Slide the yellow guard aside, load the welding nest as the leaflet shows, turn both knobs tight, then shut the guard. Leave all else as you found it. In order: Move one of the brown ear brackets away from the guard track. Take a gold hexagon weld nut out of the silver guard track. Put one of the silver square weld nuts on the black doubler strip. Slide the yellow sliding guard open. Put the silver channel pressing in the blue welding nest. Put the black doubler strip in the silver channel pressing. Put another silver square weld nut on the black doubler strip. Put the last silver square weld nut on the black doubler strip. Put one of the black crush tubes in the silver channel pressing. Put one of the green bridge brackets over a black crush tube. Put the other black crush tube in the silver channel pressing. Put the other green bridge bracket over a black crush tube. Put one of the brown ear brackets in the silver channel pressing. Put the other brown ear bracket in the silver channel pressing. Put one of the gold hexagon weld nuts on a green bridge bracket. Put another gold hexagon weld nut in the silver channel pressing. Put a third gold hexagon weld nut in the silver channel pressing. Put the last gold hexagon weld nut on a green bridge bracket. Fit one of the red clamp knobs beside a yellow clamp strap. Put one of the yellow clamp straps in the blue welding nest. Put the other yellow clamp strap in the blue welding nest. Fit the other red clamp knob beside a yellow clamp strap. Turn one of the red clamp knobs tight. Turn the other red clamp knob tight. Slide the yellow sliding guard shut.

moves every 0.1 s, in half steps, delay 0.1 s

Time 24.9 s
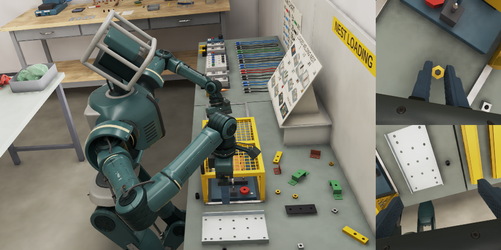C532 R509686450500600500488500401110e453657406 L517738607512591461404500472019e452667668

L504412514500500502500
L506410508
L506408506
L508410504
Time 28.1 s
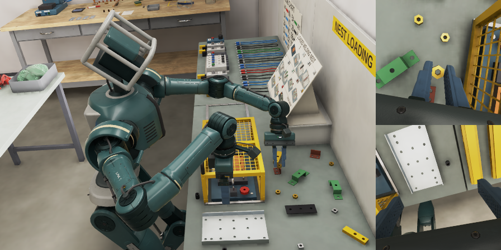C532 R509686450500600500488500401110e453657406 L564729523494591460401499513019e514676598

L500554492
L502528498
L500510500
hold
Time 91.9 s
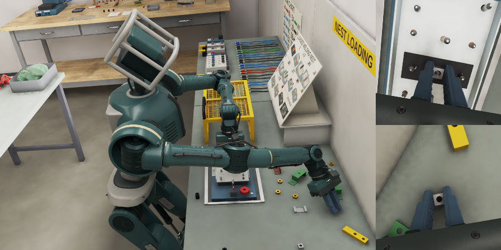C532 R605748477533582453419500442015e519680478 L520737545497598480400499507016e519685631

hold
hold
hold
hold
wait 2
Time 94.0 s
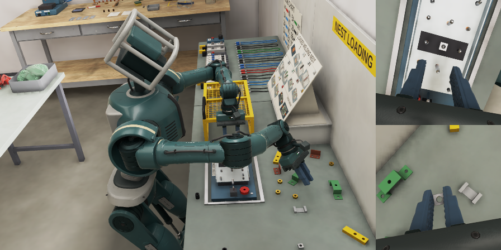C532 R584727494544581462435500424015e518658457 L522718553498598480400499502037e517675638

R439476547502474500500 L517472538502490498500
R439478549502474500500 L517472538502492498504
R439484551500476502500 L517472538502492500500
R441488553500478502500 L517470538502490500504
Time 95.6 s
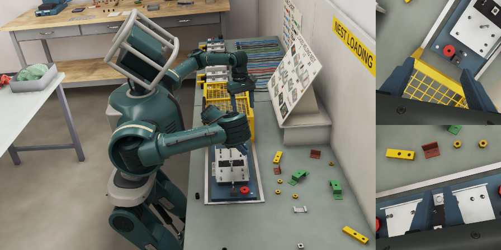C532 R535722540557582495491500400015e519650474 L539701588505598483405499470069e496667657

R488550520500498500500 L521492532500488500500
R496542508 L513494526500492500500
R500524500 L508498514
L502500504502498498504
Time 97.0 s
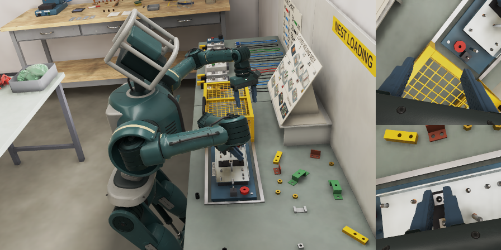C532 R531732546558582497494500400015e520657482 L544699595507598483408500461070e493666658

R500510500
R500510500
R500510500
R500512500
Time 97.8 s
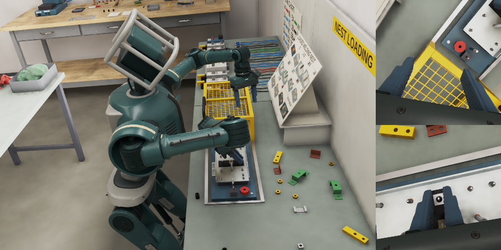C532 R531737546558582497494500400015e520660483 L544699595507598483408500461070e493666658

hold
R500502500500500500515
R500504500500500500510
hold
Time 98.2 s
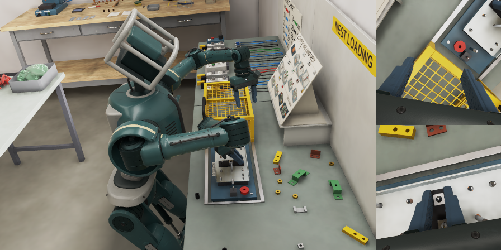C532 R531737546558582497494500400017e520660483 L544699595507598483408500461070e493666658

hold
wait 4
R498486500
R496466498
R498440494
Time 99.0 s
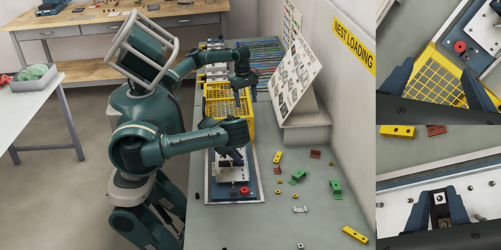C532 R531735546558582497494500400025e520659483 L544699595507598483408500461070e493666658

R500428486
R509440466500500504500
R515460444500500508504
R519478428500500512500
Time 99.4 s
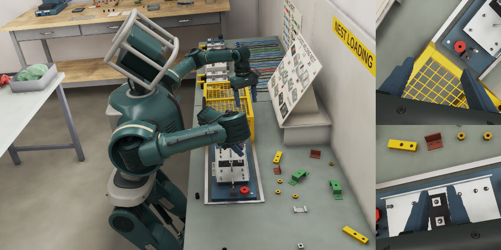C532 R532723541556583497494500400025e519651477 L544699595507598483408500461070e493666658

R522484420500500512500
R526490414502500512500
R528490413502500510500
R526490412500500510500
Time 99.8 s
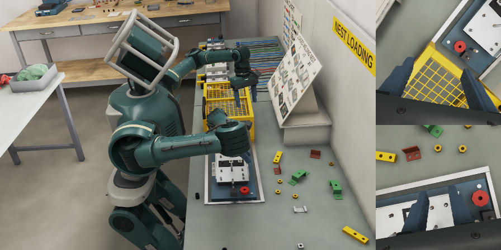C532 R537720524549587498495501400029e516648457 L544699595507598483408500461070e493666658

R524490414500500512500
R522490412500500512500
R524490412500500512500
R526494414500500512500
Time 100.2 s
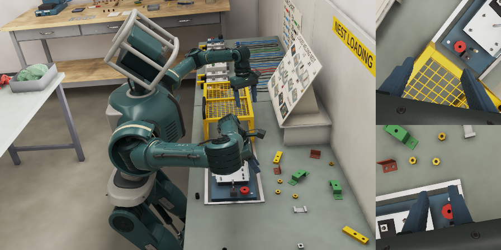C532 R542718506542591498495500400029e508647438 L544699595507598483408500461070e493666658

R528502417500500512500
R530510419500498510500
R532518419500496510500
R530522421500496512500
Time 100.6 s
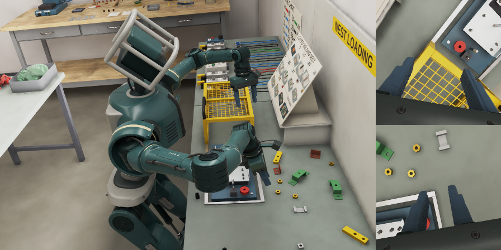C532 R547718491535594499496500400029e499649424 L544699595507598483408500461070e493666658

R526522420500498512500
R528522421500498512500
R530524419500496512500
R530526417500496512500e484512486
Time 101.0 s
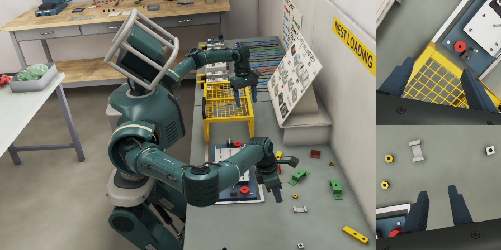C532 R554723472526597500498500400029e492653417 L544699595507598483408500461070e493666658

R530526419500496512500 Le500494502
R530526421500496512500
R529528423500496512500
R525540430500498508500
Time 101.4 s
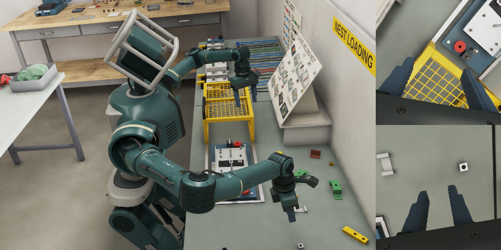C532 R560729455517599501502500400029e490656415 L544699595507598483408500461070e492666658

R521550442
R513552458500500502500
R509544472
R504526488
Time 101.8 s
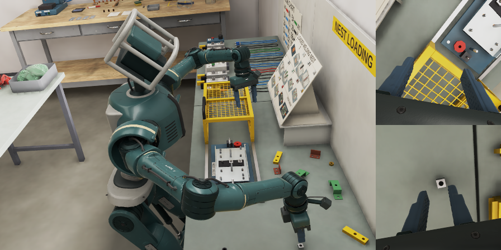C532 R564739444513599501502501400029e491661415 L544699595507598483408500461070e492666658

hold
hold
hold
hold
R504504500
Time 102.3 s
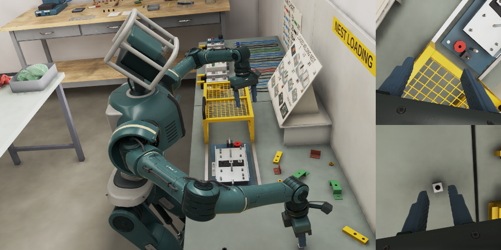C532 R564741443514599501502501400029e491663415 L544699595507598483408500461070e492666658

R506510502
R506520502
R506524500
R506526500
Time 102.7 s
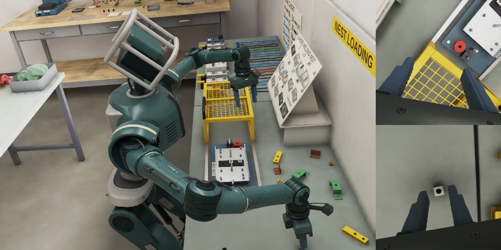C532 R565743443514599501502501400029e492664416 L544699595507598483408500461070e492666658

R504524502498500498500
R502520502
R500516500
hold
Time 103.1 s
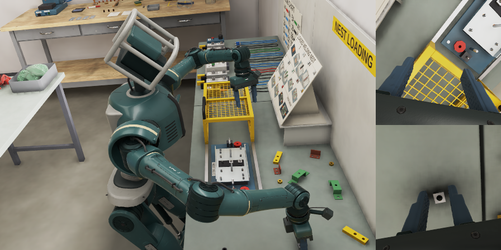C532 R566748444515599500502500400029e494666417 L544699595507598483408500461070e492666658

R500504500
hold
R500500500
R500500500500500500471
hold
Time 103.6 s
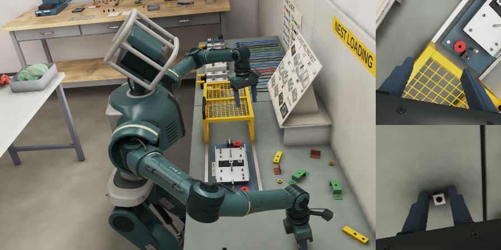C532 R566749444515599500502500400029e494666417 L544699595507598483408500461070e492666658

hold
hold
hold
hold
R498484500
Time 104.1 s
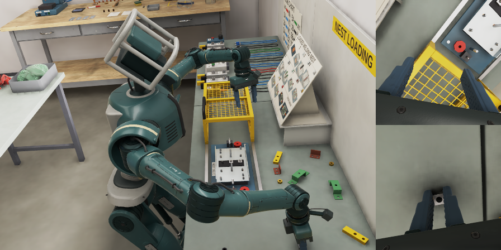C532 R566749444515599500502500400015e494666417 L544699595507598483408500461070e492666658

R496464500
R494444502
R490434510
R486438522e490468494
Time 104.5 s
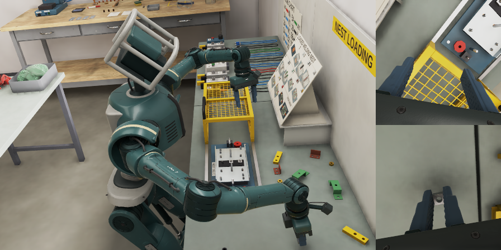C532 R565743444515599500502500400015e492664416 L544699595507598483408500461070e492666658

R479450536
R475466552500502502500
R471476563
R467480571500502500500
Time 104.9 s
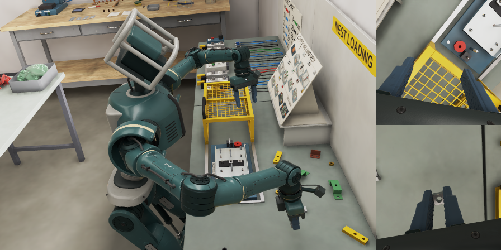C532 R561731452515599500501500400015e490658415 L544699595507598483408500461070e492666658

R465480571500502500500
R465480571502504500500e512480512
R465482571
R465482571500502500500
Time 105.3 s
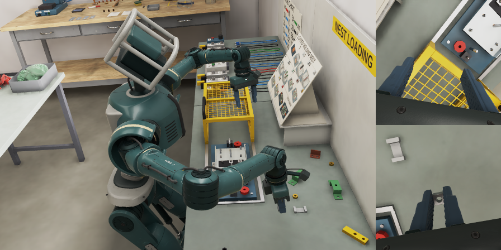C532 R554727465515599500500500400015e492655416 L544699595507598483408500461070e492666658

R465482569500502502500
R465480569
R465480567500504500500
R465482567
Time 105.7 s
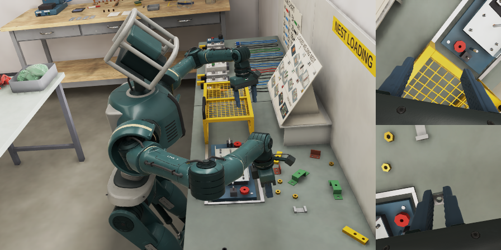C532 R546723482514599499498500400015e496652421 L544699595507598483408500461070e492665658

R467484567e525480534
R467486569502502502500
R465490569
R465494571
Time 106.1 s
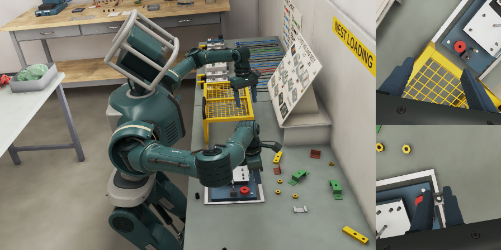C532 R539720496514599499495500400015e502648428 L544699595507598483408500461070e492666658

R465498569
R465500571500500500500
R463502571
R461504571e529488563
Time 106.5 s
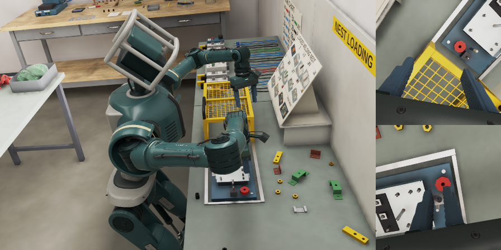C532 R531719511514599499495500400015e508647438 L544699595507598483408500461070e493666658

R461502571
R463502571
R463504571
R463506571
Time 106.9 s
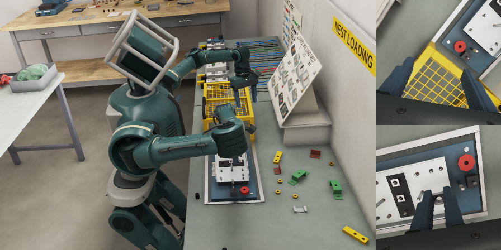C532 R523720525514599499495500400015e514645452 L544699595507598483408500461070e493666658

R463506571
R465506569
R469512565
R479534554
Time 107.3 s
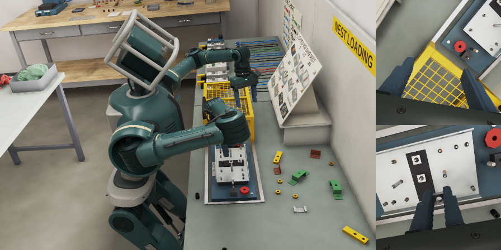C532 R515721540514599499495500400015e518646467 L544699595507598483408500461070e493666658

R489554540
R496556520
R498544506
R500524500
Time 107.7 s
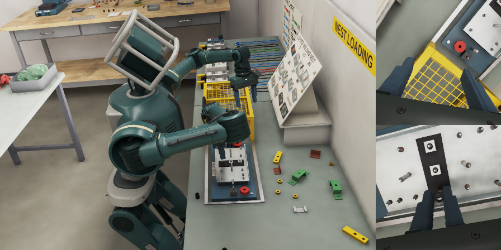C532 R513731547514599499495500400015e519651478 L544699595507598483408500461070e493666658

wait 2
R500500500
hold
R500502498
R502502498
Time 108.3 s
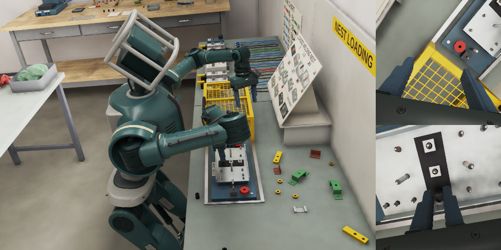C532 R513733547514599499495500400015e520653478 L544699595507598483408500461070e493666658

R502506498
R502510500
R500512500
R500510500
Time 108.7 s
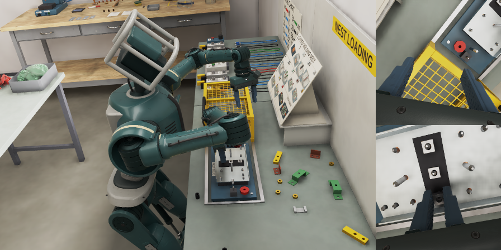C532 R513735547514599499495500400015e520654478 L544699595507598483408500461070e493666658

R500512500
R498512500
R498512500
R500512500
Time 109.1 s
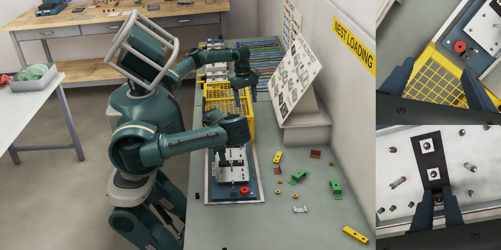C532 R513737547514599499495500400015e520655479 L544699595507598483408500461070e493666658

R500508500
hold
hold
R500502500500500500514
R500504500500500500510
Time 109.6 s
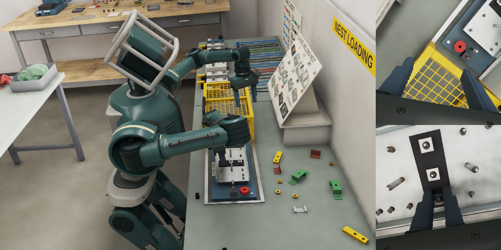C532 R513738547514599499495500400015e520656479 L544699595507598483408500461070e493666658

hold
hold
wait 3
R500484500
R500464500
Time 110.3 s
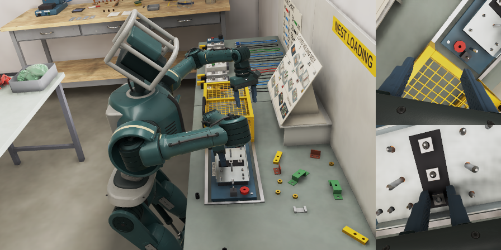C532 R513738547514599499495500400025e520656479 L544699595507598483408500461070e493666658

R500442498
R496436494500504500500
R492452488500518500500e492464488
R486474480500530500500
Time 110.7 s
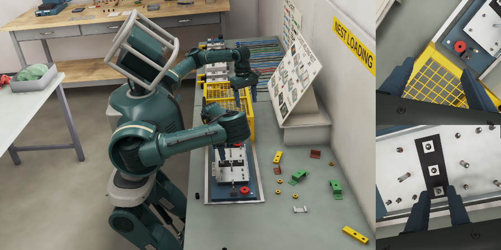C532 R513728546514599499495500400025e519650477 L544699595507598483408500461070e493666658

R485490474500534500500
R483496472500536500500
R483500474500536500500
R483500474500536500500
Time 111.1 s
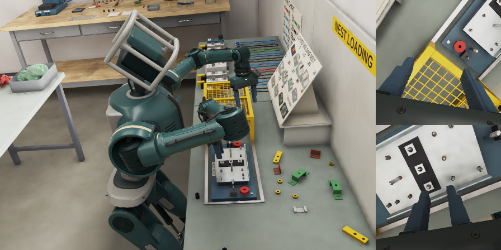C532 R510725541514599496472500404025e518646474 L544699595507598483408500461070e493666658

R483498474500536500500
R481498472500536502504
R481500474500534502500
R485500474500534500500
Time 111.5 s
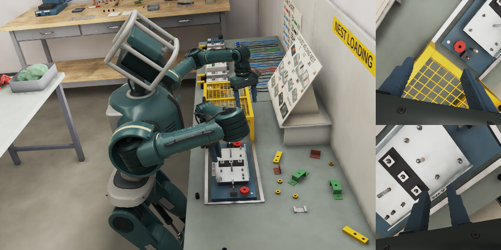C532 R506724535512599493448501415028e518645471 L544699595507598483408500461070e493666658

R485500474500536500497
R483498474500536500500
R481498474500536500500
R481498474500536500500
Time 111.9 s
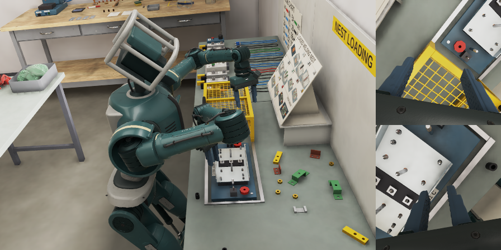C532 R502724530510599490428501431026e517644468 L544699595507598483408500461070e493666658

R480500476500536502500
R482500476500534502500
R482502476500534500504
R481506474498534500500
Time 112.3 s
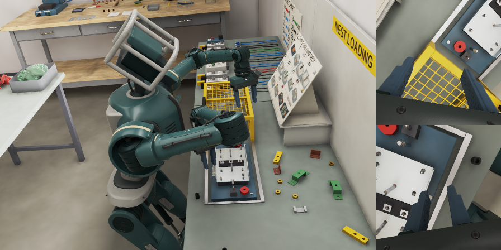C532 R499724525507599489414500449026e517644464 L544699595507598483408500461070e493666658

R475512472500536500500e496496488
R469518469500536500497
R465522471500536500500
R461528471500534502500
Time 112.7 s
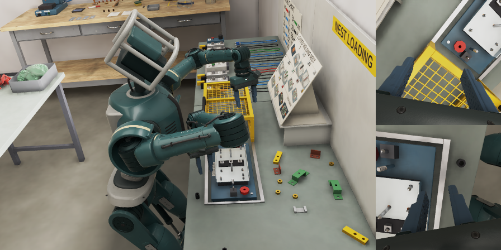C532 R493726519504599487403501475027e516643461 L544699595507598483408500461070e493666658

R461532471500534502500
R465536471500532500500
R476540480500522500500
R490540490
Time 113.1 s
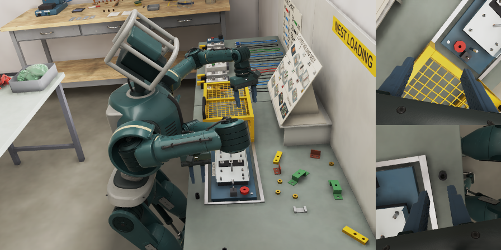C532 R486732513500599486400500497027e517647459 L544699595507598483408500461070e493666658

R498526496
hold
hold
hold
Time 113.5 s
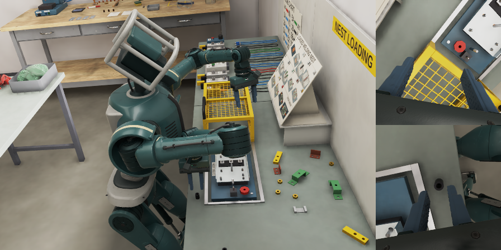C532 R484738511499599486400500504027e518651460 L544699595507598483408500461070e493666658

R500504500
R498512498
R498520494
R498524492498498500500
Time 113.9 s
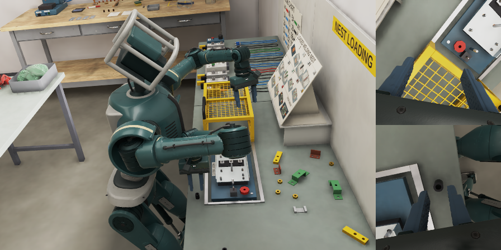C532 R484740511500599486400500503027e518652460 L544699595507598483408500461070e493666658

R498526494
R498526498
R500522500e504510508
R500516500
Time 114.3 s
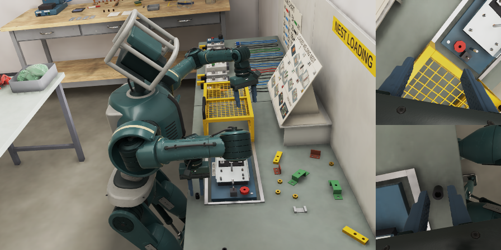C532 R484745510500599486400500503027e519656461 L544699595507598483408500461070e493666658

R502508500
R500504500
hold
hold
R500498500500500500473
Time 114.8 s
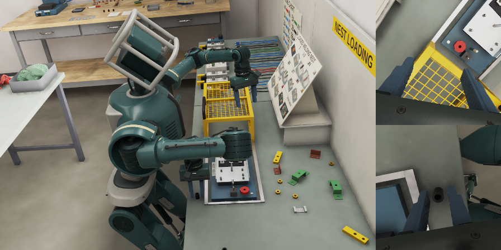C532 R484747510500599486400500503027e519657462 L544699595507598483408500461070e492666658

hold
hold
hold
hold
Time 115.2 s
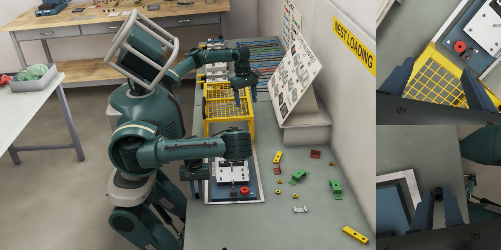C532 R484747510500599486400500503015e519657462 L544699595507598483408500461070e492666658

hold
R502484504
R504466510
R508444516
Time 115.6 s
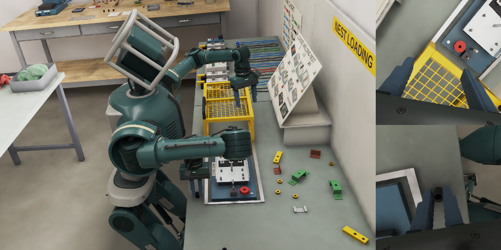C532 R484746510500599486400500503015e519656462 L544699595507598483408500461070e492666658

R510434520
R513436526500494500500
R517448530500486500500
R525460532500476500500
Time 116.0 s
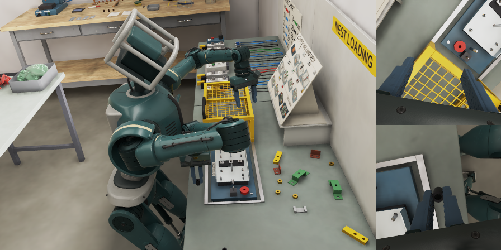C532 R486733514500599486400500501015e517648461 L544699595507598483408500461070e492666658

R529470533500468500500
R533476535500466500500
R533478535500466500500
R533478535500466500500
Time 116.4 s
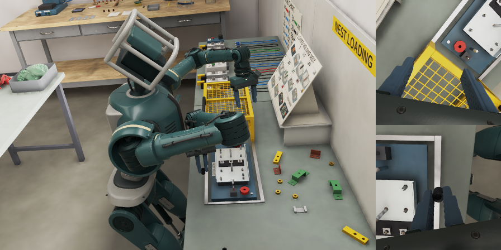C532 R492726522503599486402500478015e517644464 L544699595507598483408500461070e492666658

R535478535500464500500
R535478535500464500500
R537480537502466498500
R539486543502476498500
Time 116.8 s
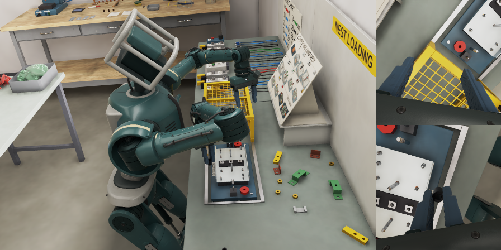C532 R499721530506599487411500454015e517643468 L544699595507598483408500461070e492666658

R541492551500486500500e501500538
R543500559500494500500
R547502563
R549502565
